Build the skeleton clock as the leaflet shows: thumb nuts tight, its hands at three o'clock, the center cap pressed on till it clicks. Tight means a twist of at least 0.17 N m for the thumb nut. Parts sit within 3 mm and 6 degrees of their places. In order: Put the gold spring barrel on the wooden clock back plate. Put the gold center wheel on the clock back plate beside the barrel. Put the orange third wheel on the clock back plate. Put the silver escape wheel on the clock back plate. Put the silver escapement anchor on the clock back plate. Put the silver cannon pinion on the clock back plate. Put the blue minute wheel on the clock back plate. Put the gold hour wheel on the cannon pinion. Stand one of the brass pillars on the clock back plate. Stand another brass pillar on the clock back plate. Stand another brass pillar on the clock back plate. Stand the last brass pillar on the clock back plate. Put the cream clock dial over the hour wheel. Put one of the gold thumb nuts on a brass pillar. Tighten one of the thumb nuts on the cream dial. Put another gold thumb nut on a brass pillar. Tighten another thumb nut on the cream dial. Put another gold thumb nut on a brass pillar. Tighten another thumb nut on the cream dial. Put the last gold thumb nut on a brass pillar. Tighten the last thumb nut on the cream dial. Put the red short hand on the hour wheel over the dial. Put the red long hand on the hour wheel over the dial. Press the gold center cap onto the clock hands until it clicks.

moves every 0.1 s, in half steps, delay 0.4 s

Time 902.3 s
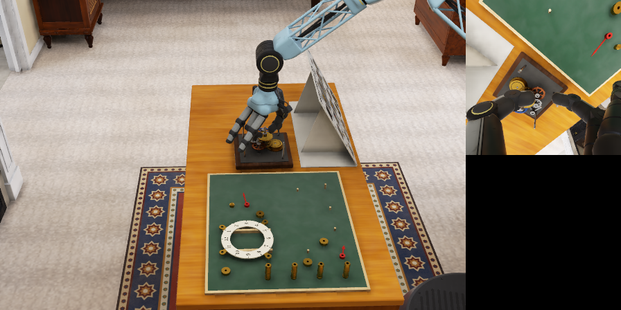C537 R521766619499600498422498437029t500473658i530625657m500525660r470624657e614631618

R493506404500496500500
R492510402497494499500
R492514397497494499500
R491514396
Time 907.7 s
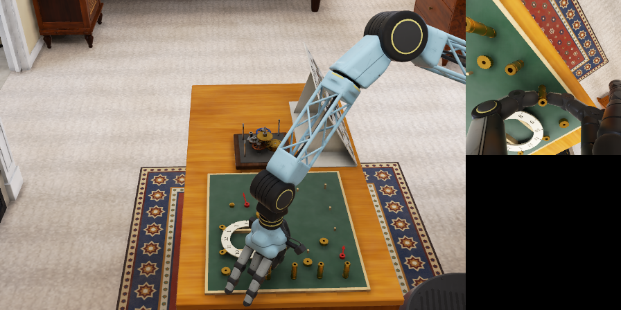C537 R518789501499600498435498424010t500480658i530618663m500514660r470618662e588647554

Ri500492505r500492505
Ri500492505r500492505
Ri500492504r500492505
hold
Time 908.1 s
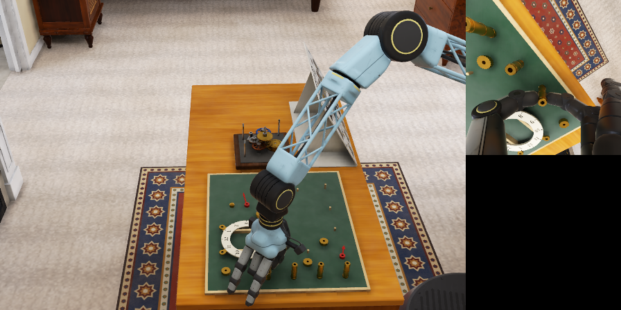C537 R517789501499600498435498424010t500480658i530608670m500514660r470608670e588647554

R498496501
R497488499i500496502
R497482499
R497482499
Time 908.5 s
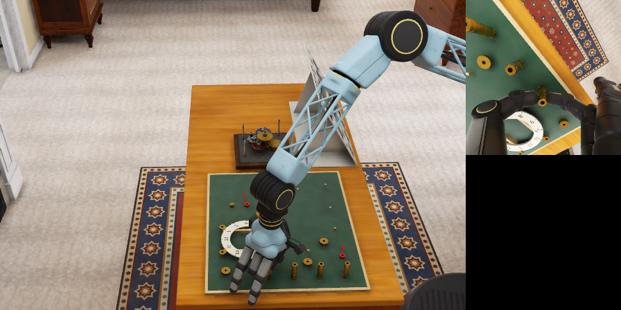C537 R518789501499600498435498424010t500480658i530599675m500514660r470600675e588647554

R497482499
R496480500
R497470499
R498460501
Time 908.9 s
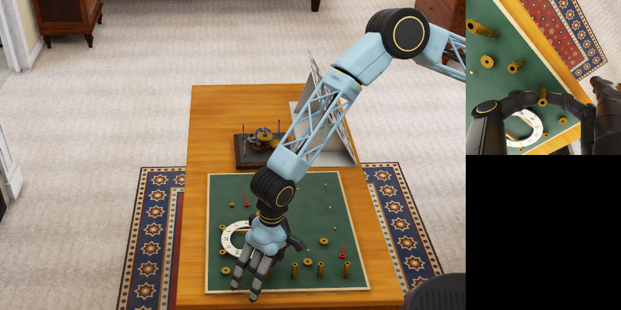C537 R517785500499600498435498424010t500480658i530595676m500514660r470599675e589644554

R498470501
hold
hold
hold
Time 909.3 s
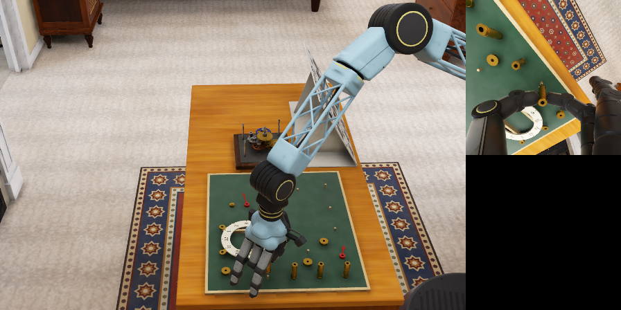C537 R517778500499600498435498424010t500480658i530595676m500514660r470599675e591641555

hold
R494482536
R488464573
R486462602
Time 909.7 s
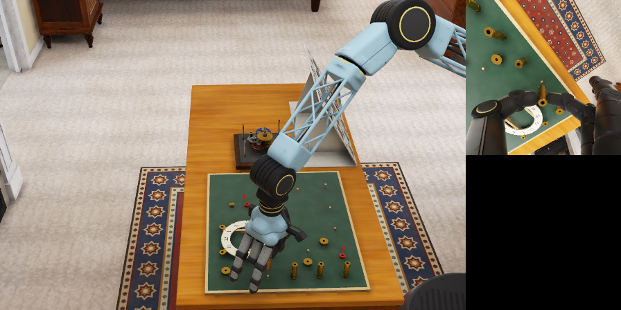C537 R517777500499600498435498424010t500480658i530595676m500514660r470599675e591640555

R489480602e521470567
R488490596e519476566
R488490596
R487488599
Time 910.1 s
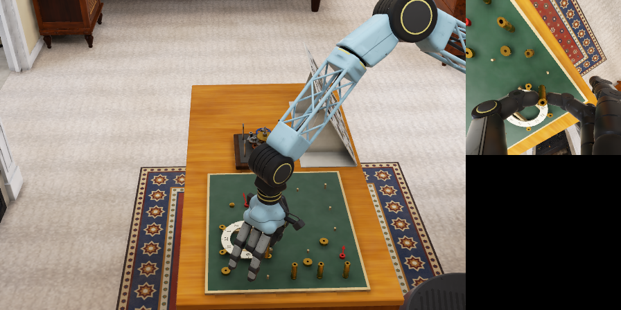C537 R516771515498600498435497424010t500480658i530595676m500514660r470599675e594635562

R486490597
R488490596
R490490597
R492488598
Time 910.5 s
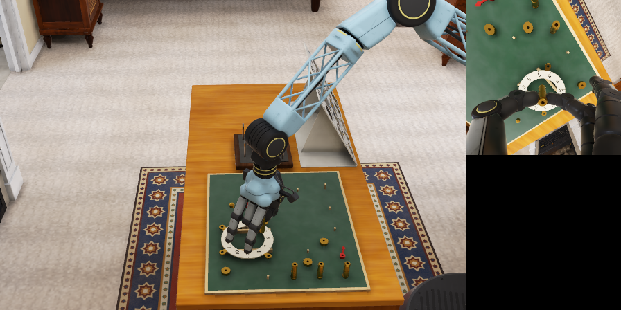C537 R513769534499600498435498424010t500480658i530595676m500514660r470599675e596633575

R490488599
R488486601
R491488601
R492488603e529490555
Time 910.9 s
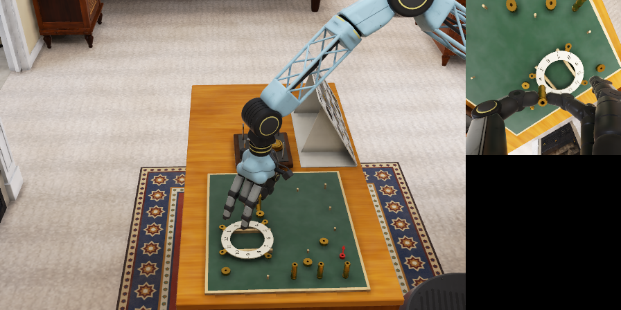C537 R512766550499600498435498424010t500480658i530595676m500514660r470599675e599632585

R492490603
R491490601
R489492598
R488496593
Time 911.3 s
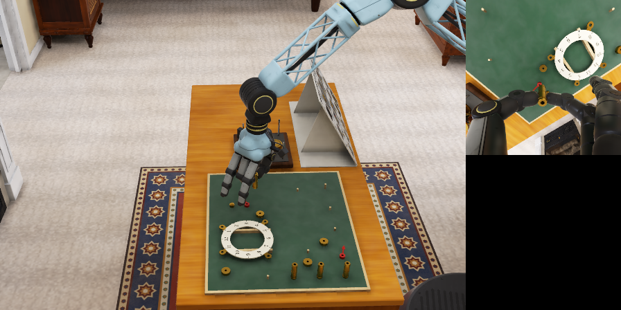C537 R510763571499600498435498424010t500480658i530595676m500514660r470599675e602632596

R488500593500502500500
R490502592
R491502594
R490502592500502500500
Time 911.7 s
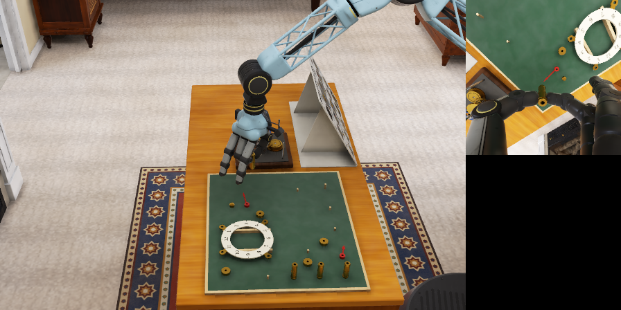C537 R508761590499600498435498424010t500480658i530595676m500514660r470599675e605634605

R491502594
R490502592501502502500e520508541
R491504594501504502500
R491502594
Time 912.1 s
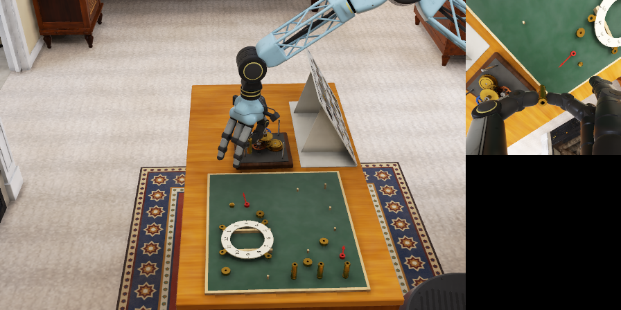C537 R507760609499600497434497425010t500480658i530595676m500514660r470599675e607637613

R491502594
R493502593500502500500
R494502595
R493502593
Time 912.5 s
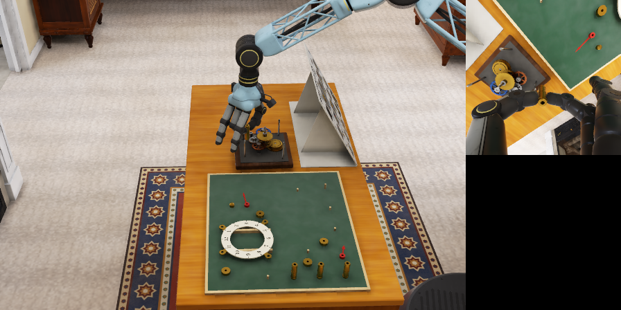C537 R505760630498600497432497426010t500480658i530595676m500514660r470599675e608642621

R490504588501502502500
R491512563
R492520537
R494526513502500499500
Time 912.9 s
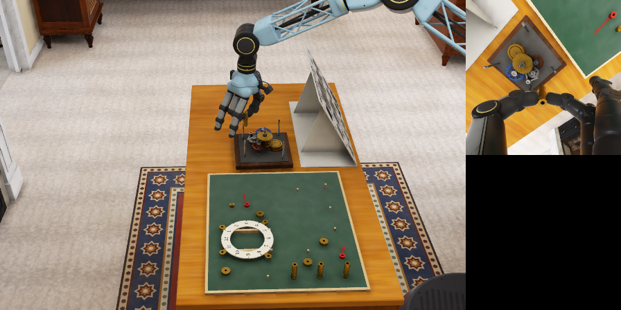C537 R504760648498600497432497427010t500480658i530595676m500514660r470599675e609649627

R493526504
R496518500
hold
hold
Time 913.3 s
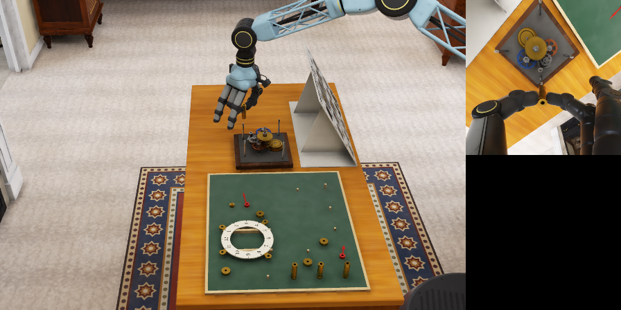C537 R503763655498600497431497428010t500480658i530595676m500514660r470599675e608655630

hold
hold
R497506502
R497510502
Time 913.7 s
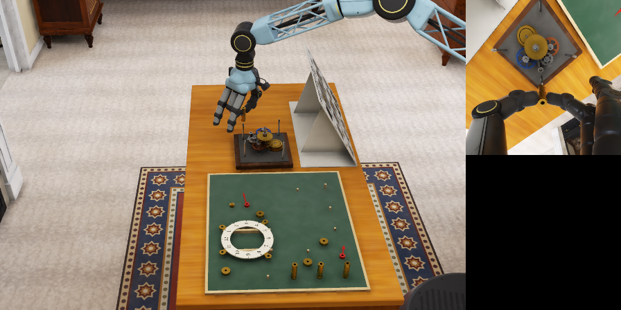C537 R503764655498600498431497428010t500480658i530595676m500514660r470599675e607656630

R497512502
R496512500
R496510500
R497510499
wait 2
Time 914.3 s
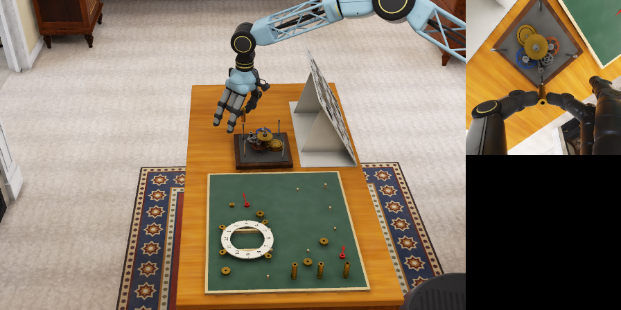C537 R503766655498600498431497428010t500480658i530595676m500514660r470599675e607657630

R497502502
hold
hold
R497506502
